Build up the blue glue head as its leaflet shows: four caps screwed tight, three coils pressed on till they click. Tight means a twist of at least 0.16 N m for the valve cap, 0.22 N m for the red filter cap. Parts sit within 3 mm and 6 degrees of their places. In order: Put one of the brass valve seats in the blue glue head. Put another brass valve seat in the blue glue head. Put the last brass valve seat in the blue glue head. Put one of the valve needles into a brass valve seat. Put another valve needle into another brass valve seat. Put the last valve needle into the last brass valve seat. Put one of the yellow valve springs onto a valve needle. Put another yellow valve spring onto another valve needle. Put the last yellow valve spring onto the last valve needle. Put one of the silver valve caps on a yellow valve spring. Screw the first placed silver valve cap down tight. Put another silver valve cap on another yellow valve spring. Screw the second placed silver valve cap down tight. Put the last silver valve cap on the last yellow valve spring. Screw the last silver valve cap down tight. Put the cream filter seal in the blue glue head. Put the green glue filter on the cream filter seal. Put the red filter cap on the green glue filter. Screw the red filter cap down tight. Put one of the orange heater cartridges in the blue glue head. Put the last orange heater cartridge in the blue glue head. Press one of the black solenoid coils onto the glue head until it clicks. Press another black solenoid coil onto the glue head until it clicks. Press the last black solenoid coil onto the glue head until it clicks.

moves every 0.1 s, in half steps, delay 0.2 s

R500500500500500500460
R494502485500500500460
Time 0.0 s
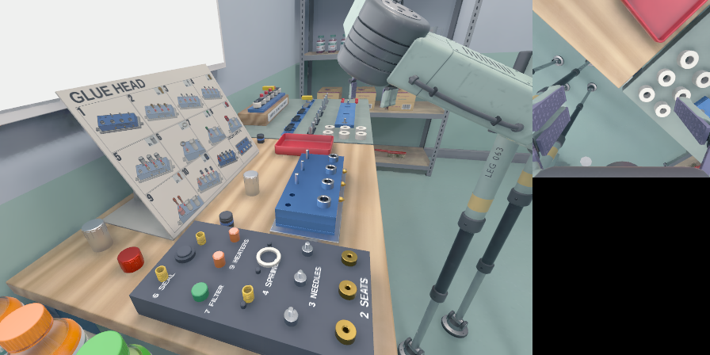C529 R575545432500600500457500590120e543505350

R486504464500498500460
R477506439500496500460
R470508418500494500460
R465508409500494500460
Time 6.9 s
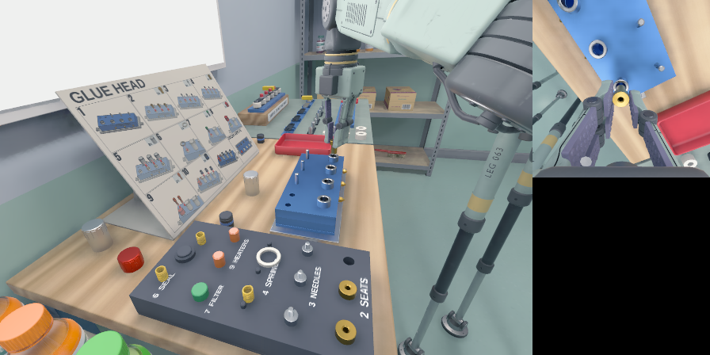C529 R539552384500600500434500575019e552507296

R500502500
R500506500
R500508500
R500508500
R500508500
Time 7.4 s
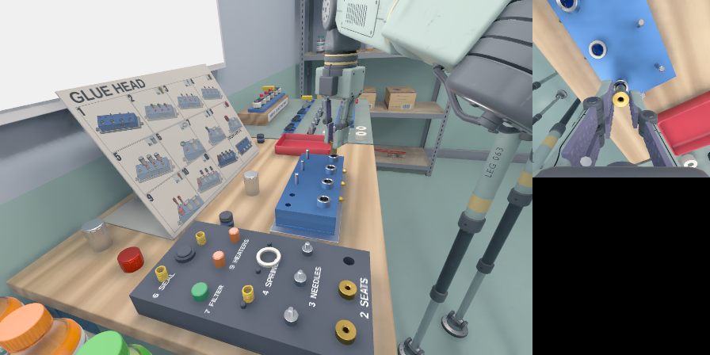C529 R539553384500600500434500575019e552508296

R500508500
R500508500
R500510500
R500510500
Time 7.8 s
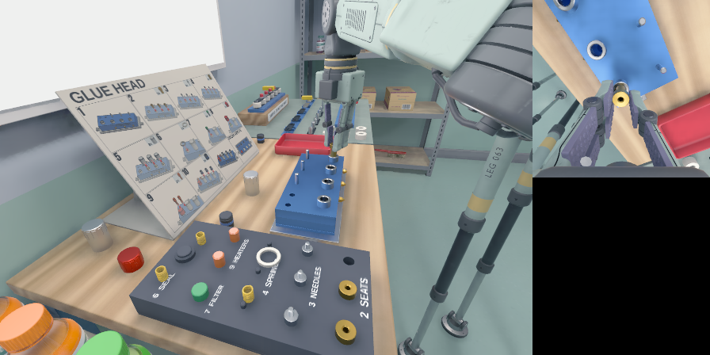C529 R539555384500600500434500575019e551508295

R500510500
R500510500
R500510500
R500510500
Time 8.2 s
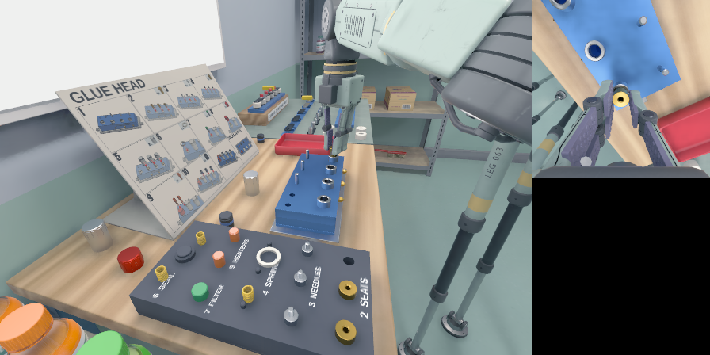C529 R539557384500600500434500575019e551510295

R500508500
R500506500
hold
hold
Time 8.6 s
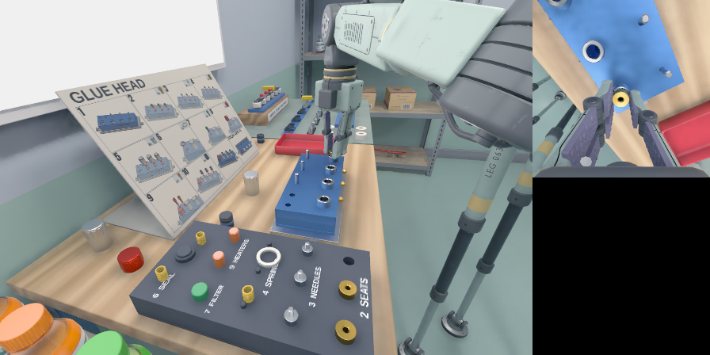C529 R539559384500600500434500575019e551510295

R500502500500500500514
R500502500500500500511
hold
hold
hold
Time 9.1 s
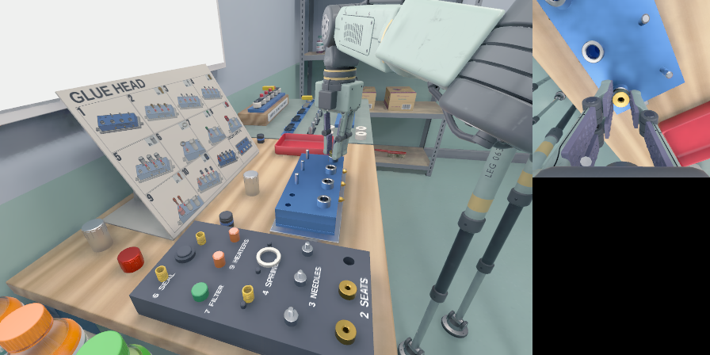C529 R539559384500600500434500575026e551511295

hold
R500488500500500500504
R498468498
R493462475
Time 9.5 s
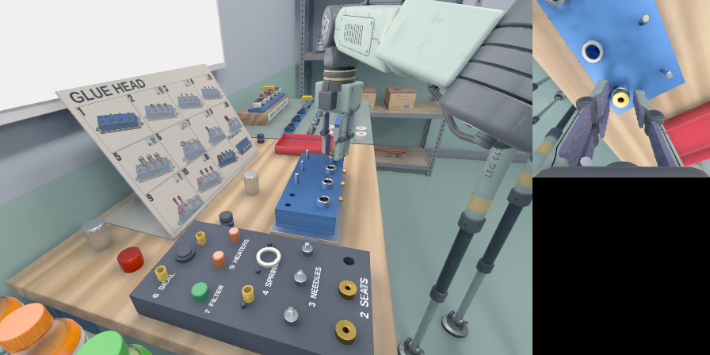C529 R539558384500600500434500575030e551510295

R488472438
R483488411
R480502399e550522420
R480508397
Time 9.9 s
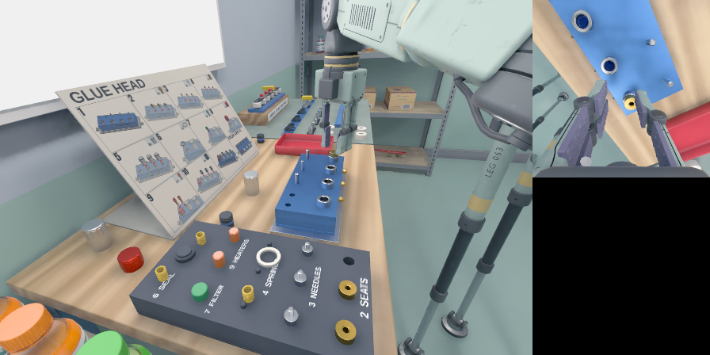C529 R537552372500600500434500575034e556511286

R482508401e563508431
R482506401e570494438
R482504399e567504444
R482506401e560514451
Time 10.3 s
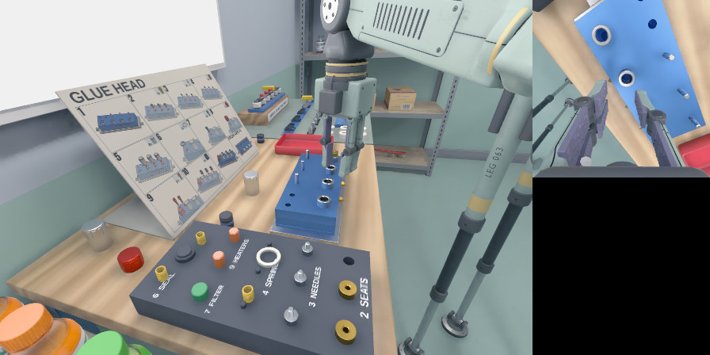C529 R532554350500600501434500575034e570513270

R480508403e568496458
R480506403e565494464
R483506405e552512468
R483508405e554502474
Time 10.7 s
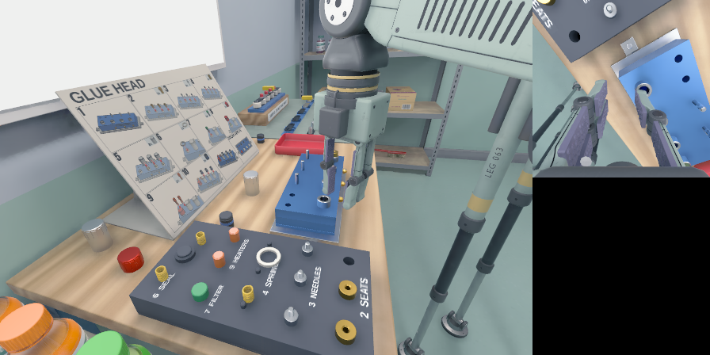C529 R528555328500600501434500575034e585515260

R483508405e557486481
R485510411e546496484
R485514422
R487516440
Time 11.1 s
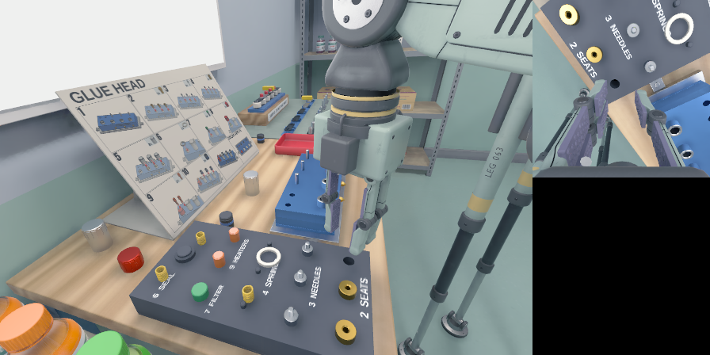C529 R525557307500600501434500575034e596515255

R491518461
R495516479
R497510494
R498504500
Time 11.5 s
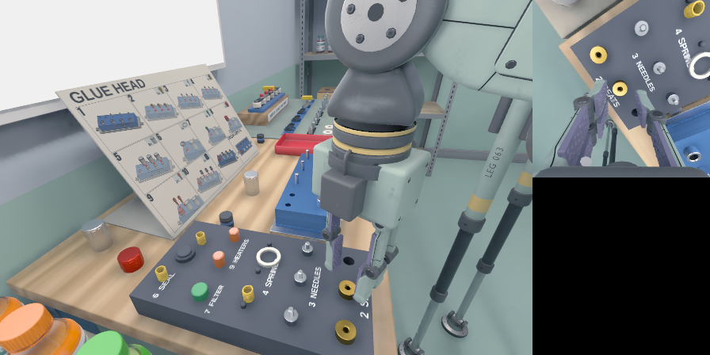C529 R522561297500600500434500575034e599519253

hold
hold
hold
R500514502
R500528502
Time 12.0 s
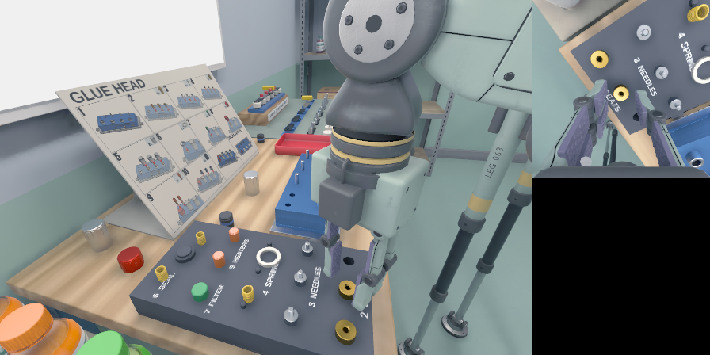C529 R522561297500600500434500575034e599519253

R500524502
hold
hold
R500500500500500500476
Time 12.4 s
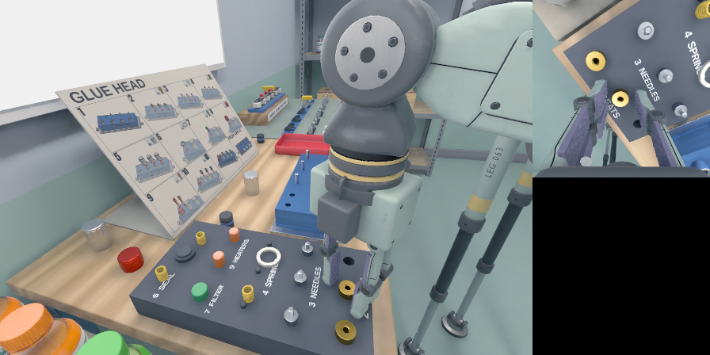C529 R522566298500600500434500575034e599521252

hold
hold
hold
hold
hold
